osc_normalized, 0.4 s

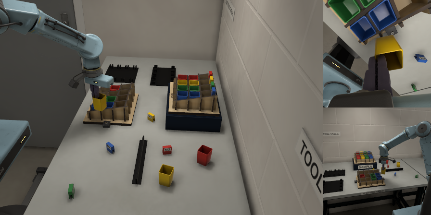R 494 185 138, 0 -1 -100, 94 -35 0, 2. Base. Camera 782 -785 731, -2 83 -55, 100 4 2

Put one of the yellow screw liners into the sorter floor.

[0.094, 0.605, 0.107, 0.005, 0.011, 0.401, 1.00, 0.000, 0.000, 0.000]
